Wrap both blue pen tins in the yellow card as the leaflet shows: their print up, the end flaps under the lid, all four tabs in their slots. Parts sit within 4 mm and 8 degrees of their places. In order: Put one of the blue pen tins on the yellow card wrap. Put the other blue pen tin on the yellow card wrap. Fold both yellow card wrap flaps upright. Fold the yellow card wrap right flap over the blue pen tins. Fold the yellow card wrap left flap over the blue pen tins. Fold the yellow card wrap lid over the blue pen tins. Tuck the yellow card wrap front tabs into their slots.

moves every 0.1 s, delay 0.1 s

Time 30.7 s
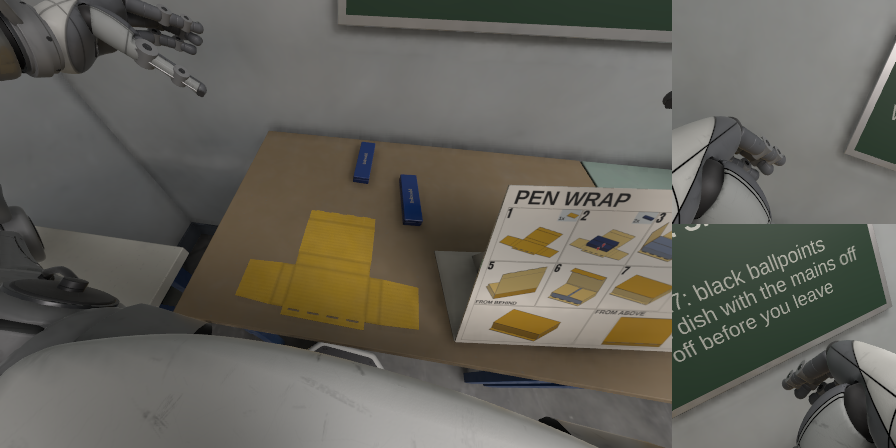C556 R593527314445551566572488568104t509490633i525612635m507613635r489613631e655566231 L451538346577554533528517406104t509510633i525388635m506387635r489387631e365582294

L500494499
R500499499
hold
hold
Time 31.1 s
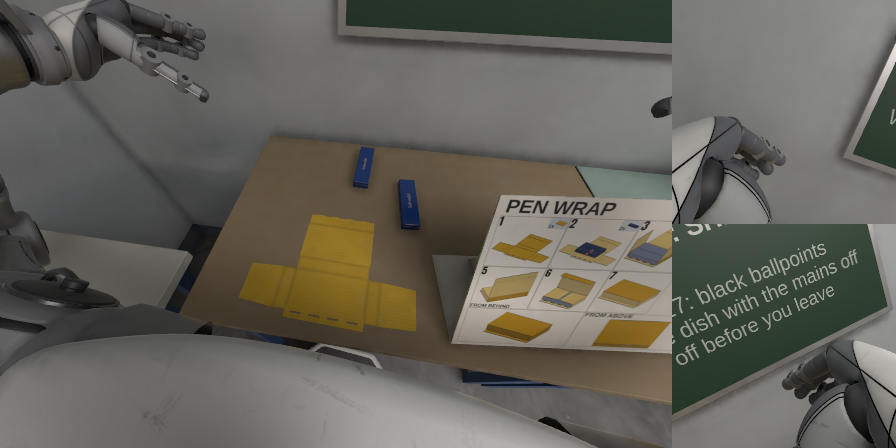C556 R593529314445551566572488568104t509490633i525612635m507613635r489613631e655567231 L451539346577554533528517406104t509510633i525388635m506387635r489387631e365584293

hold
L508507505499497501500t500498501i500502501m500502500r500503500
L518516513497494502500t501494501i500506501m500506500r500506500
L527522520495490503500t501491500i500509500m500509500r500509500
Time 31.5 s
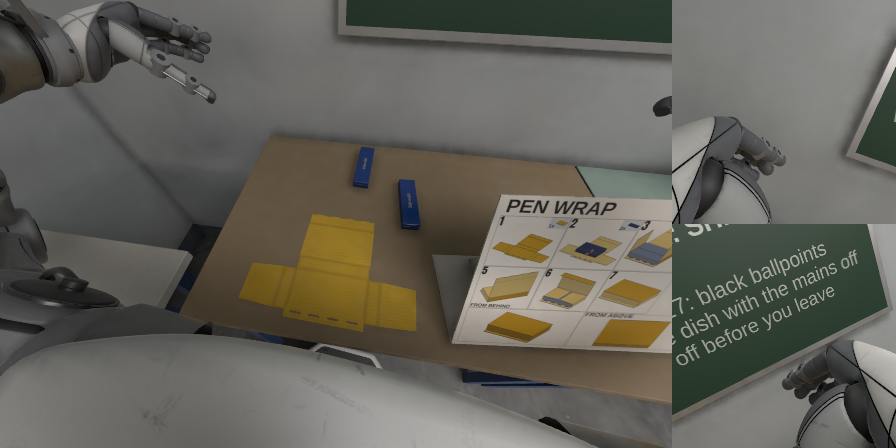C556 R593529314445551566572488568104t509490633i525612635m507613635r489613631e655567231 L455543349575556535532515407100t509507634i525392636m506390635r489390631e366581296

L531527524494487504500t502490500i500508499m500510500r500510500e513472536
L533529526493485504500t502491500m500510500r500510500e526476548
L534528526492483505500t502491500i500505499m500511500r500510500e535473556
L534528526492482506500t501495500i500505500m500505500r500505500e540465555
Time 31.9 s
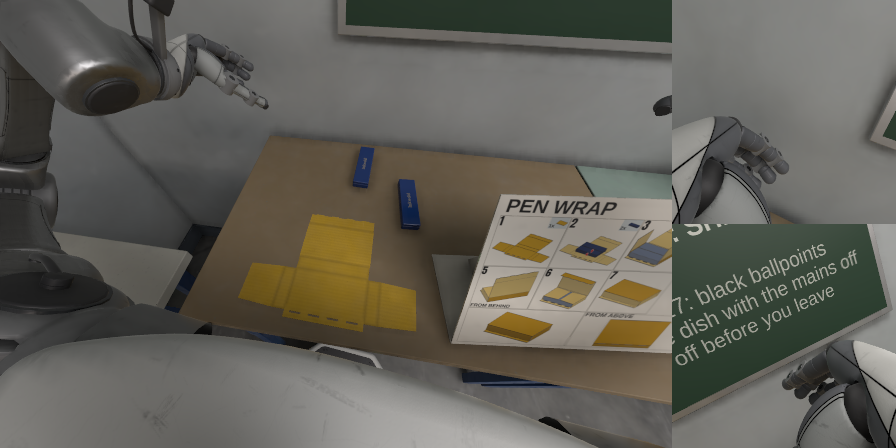C556 R593529314445551566572488568104t509490633i525612635m507613635r489613631e655567231 L469556361563565543551508414076t511495634i525401635m506404635r489403631e376569315

L534528526492482506500t501496500i500506500m500505500r500505500e548468552
L533527525491481506500t501496500i500506500m500503500e555474549
L534528525491480506500t500497500i500502500m500501500r500503500e560470544
L535529526491480506500t500490500i500505500m500503500e559458537
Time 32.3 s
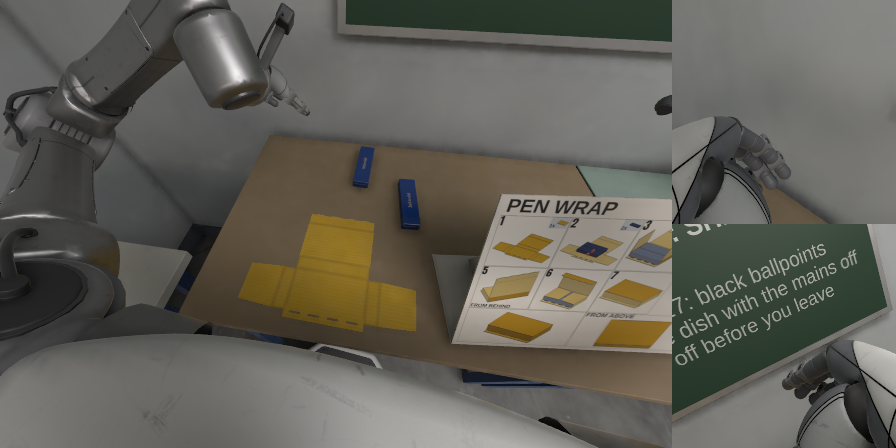C556 R593529314445551566572488568104t509490633i525612635m507613635r489613631e655567231 L483569373544575549573502432065t512489634i525408635m506408635r489408631e398556335

Re500502500 L534529526490481507500t500498500i500502500m500501500e559454530
L532529526491481507500t500502500i500501500e561462524
L531529527491481506500e563479519
L531529527491482505500e563489514
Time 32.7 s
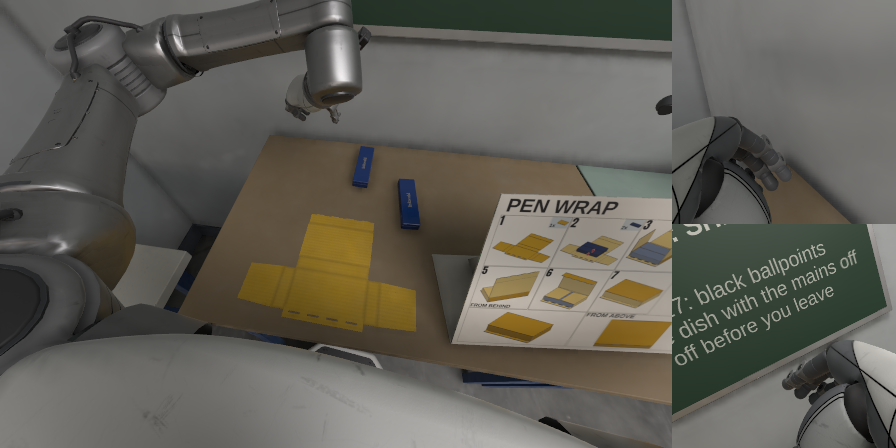C556 R593528313445551566572488568104t509490633i525612635m507613635r489613631e655566231 L496583385521585548590502456063t512488634i525410635m506409635r489409631e424541346

L532530526492484505500e563493509
L531531526493485504500e565495505
L531532526494487503500e564495500
L530533525495490502500e563500496
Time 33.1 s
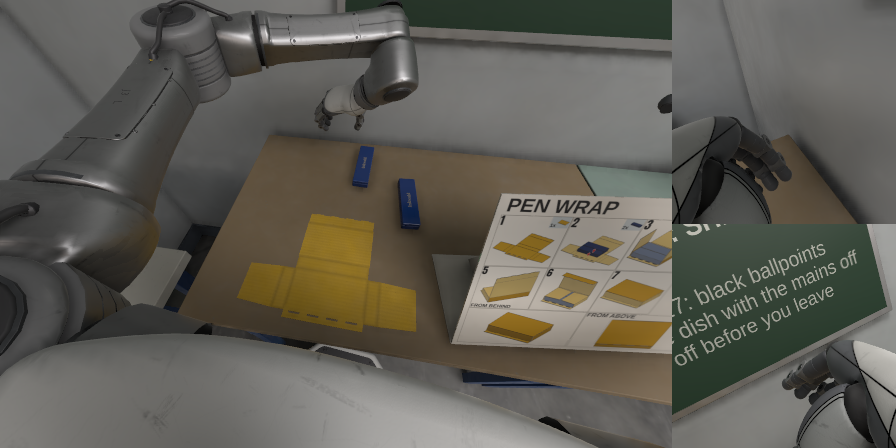C556 R592528313445551566572488568104t509490633i525612635m507613635r489613631e654566230 L510598397504591541597505478063t512489634i525410635m506409635r489409631e452538348

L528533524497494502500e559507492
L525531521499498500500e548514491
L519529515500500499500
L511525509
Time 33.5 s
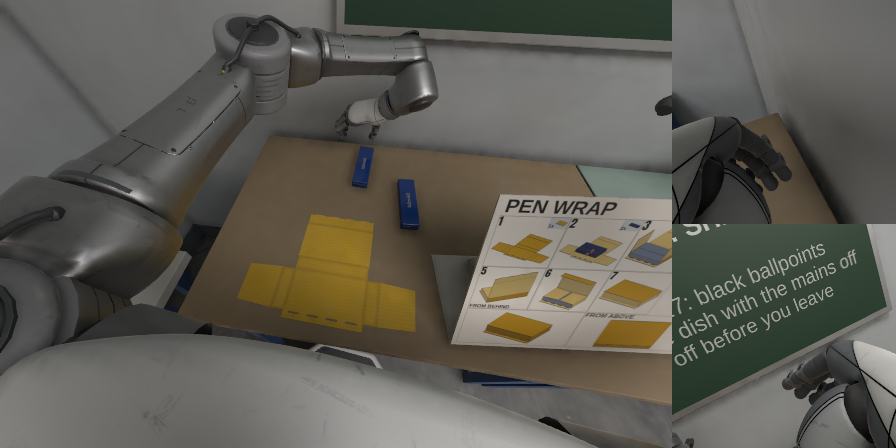C556 R592529313445551566572488568104t509490633i525612635m507613635r489613631e654566230 L520612406499593537598507484063t512489634i525410635m506409635r489409631e473543345

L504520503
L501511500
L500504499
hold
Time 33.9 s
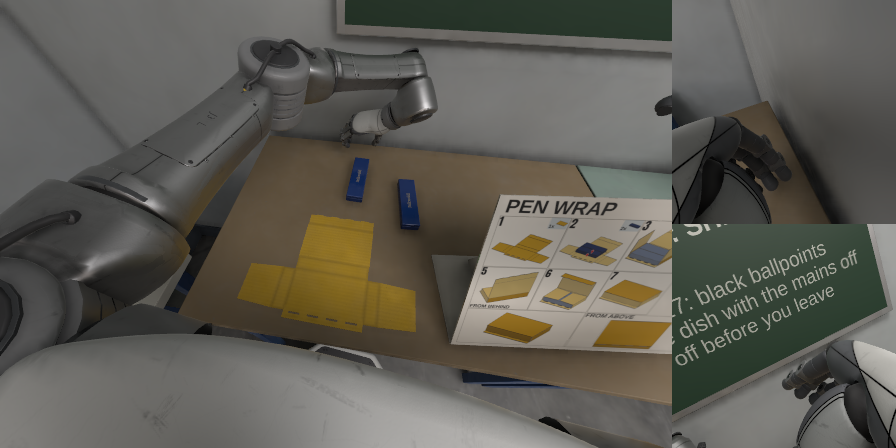C556 R592529313445551566572488568104t509490633i525612635m507613635r489613631e654566230 L522618408500593538598507484063t512489634i525410635m506409635r489409631e476547344

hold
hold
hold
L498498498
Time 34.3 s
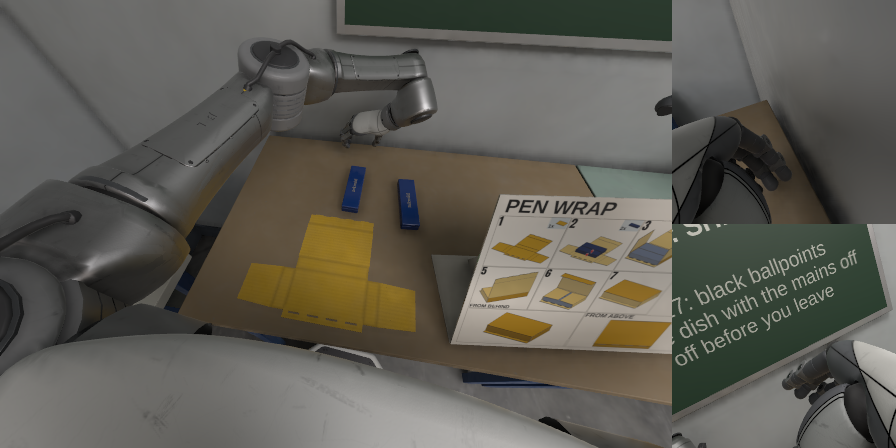C556 R592529313445551566572488568104t509490633i525612635m507613635r489613631e654566230 L522618408500593538598506483063t512489634i525410635m506409635r489409631e476547344

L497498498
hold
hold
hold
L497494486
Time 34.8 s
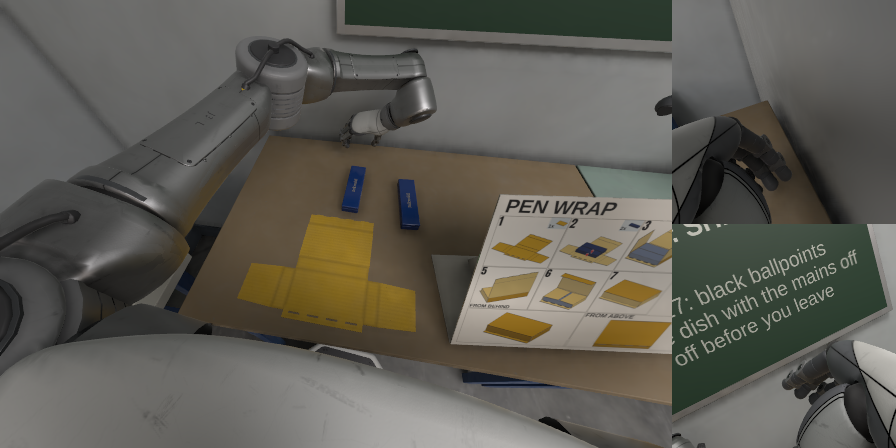C556 R592529313445551566572488568104t509490633i525612635m507613635r489613631e654566230 L522618407501593538598506483063t512489634i525410635m506409635r489409631e476547344

L494489471
L492487460500501500500e483485505
L492489453500502500500e487475502
L491494449e495469499
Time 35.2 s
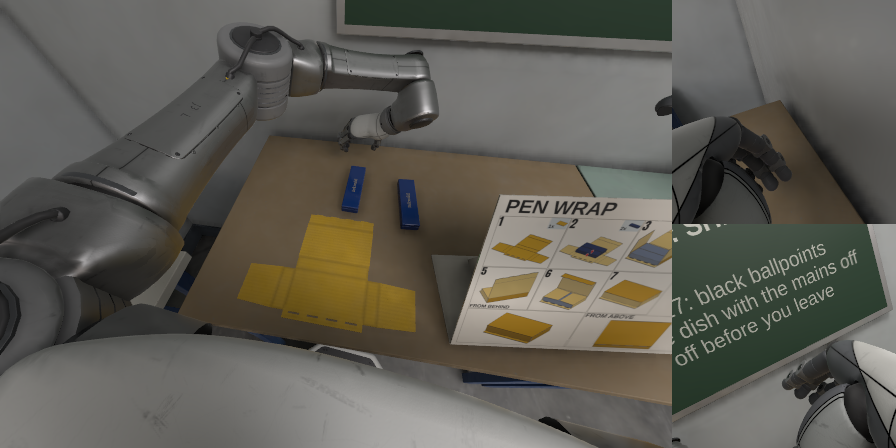C556 R592528313445551566572488569104t509490633i525612635m507613635r489613631e654566230 L520614394501592539598506482063t512489634i525410635m506409635r489409631e468539346

L491499448e502469496
L491504453498500501500e505479496
L492508459e505490497
L493508469e505495498
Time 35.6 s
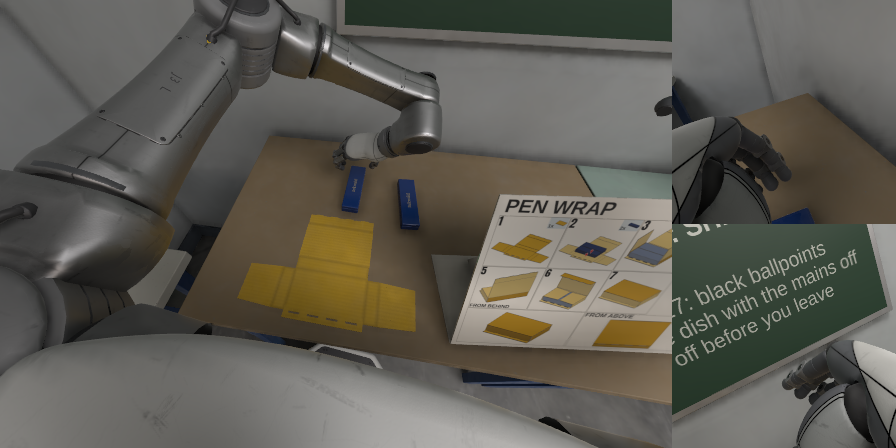C556 R592529313445551566572488569104t509490633i525612635m507613635r489613631e654567231 L516614374502592539598506480063t512489634i525410635m506409635r489409631e468529345

L495506478499500500500e508493497
L497503488e508494497
Le503500499
hold
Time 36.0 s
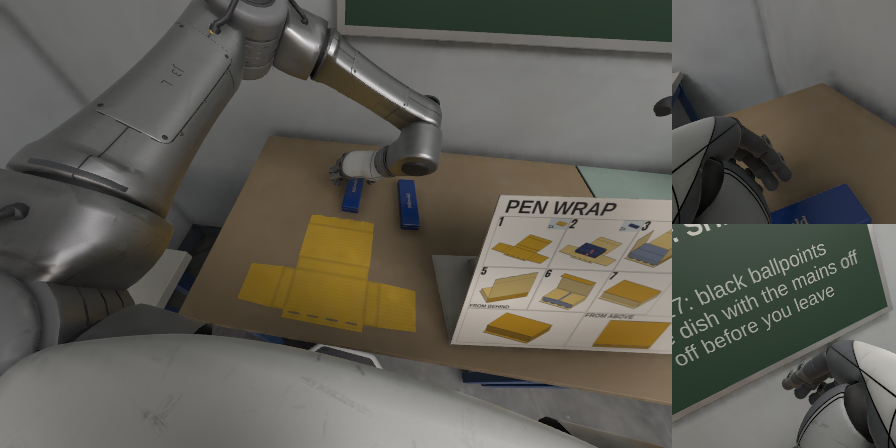C556 R592529313445551566572488568104t509490633i525612635m507613635r489613631e654566231 L515617366502592539598506480063t512489634i525410635m506409635r489409631e470527344

hold
L497504496
L497508494t500498500i500502500m500502500r500502500
L498511496i500501500m500501500r500504500
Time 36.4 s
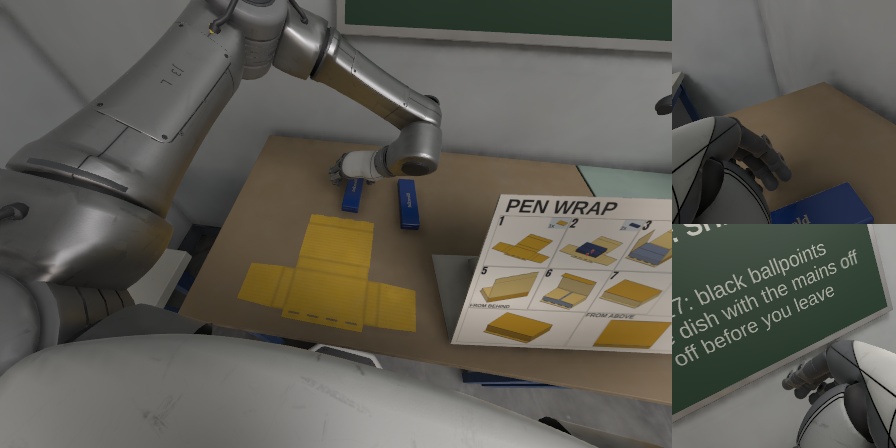C556 R592528313445551566572488568104t509490633i525612635m507613635r489613631e654566231 L514618365502592538598506480063t512489634i525410635m506409635r489409631e470528344

L498513499t500493500i500504500m500502500
L498511499t500499500i500501500r500501500
L499506499t500497500i500502500r500501500
L499502499t500490499i500506500m500504500
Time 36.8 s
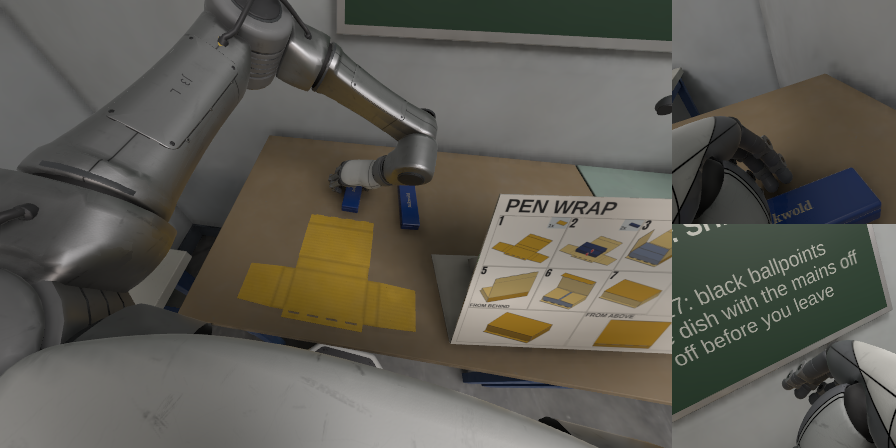C556 R592528313445551566572488568104t509490633i525612635m507613635r489613631e654566230 L514623364502592538598506480057t513485634i525413635m506411635r489412631e471531345

Lt500499500i500501500m500501500
Lt500501500i500501500m500501500r500502500
Li500502500m500503500r500505500
Li500505500m500507500r500508500
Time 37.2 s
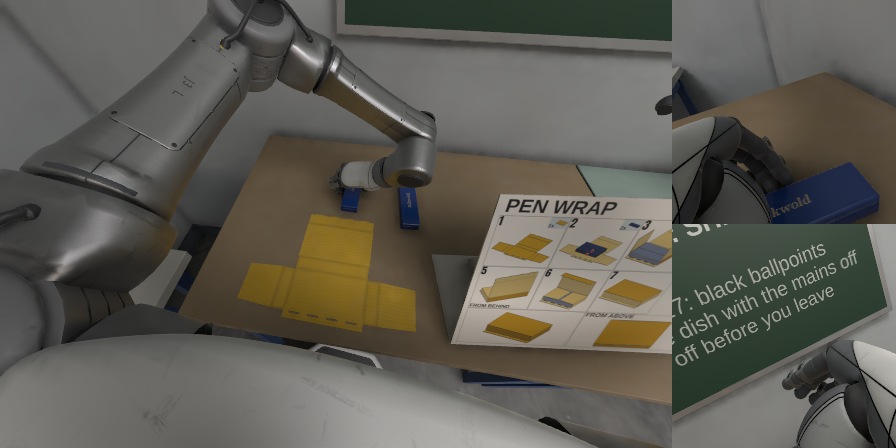C556 R592528313445551566572488568104t509490633i525612635m507613635r489613631e654566231 L514624364502592538598506480052t513482634i525415635m506413635r489414631e471531345

Li500505500m500510500r500505500
Li500505500m500505500r500505500
Li500505500m500504500r500504500
Lt500496500i500501500m500501500
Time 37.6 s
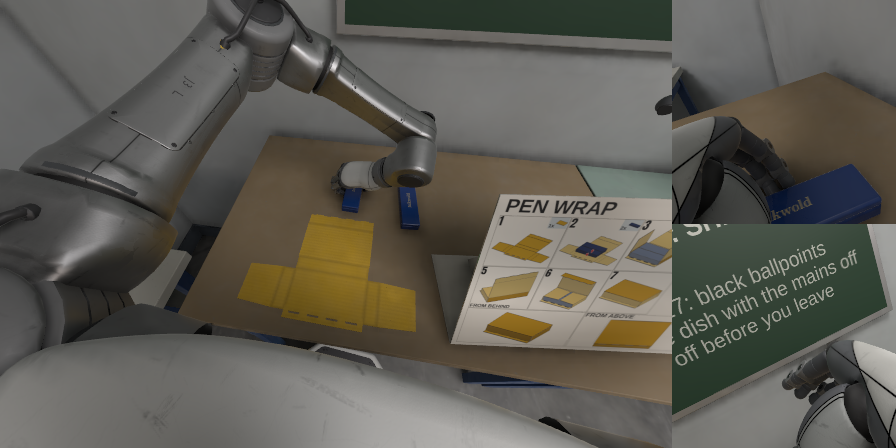C556 R592528313445551566572488568104t509490633i525612635m507613635r489613631e654566231 L514624364502592538598506480045t513483634i525422635m506422635r489422631e471531345

Lt501488499i500504499m500503499r500504500
Lt501480497i499508498m500505498
Lt501478496i499511498m500506498r500504499
Lt502478495i499512497m500508498r500504499
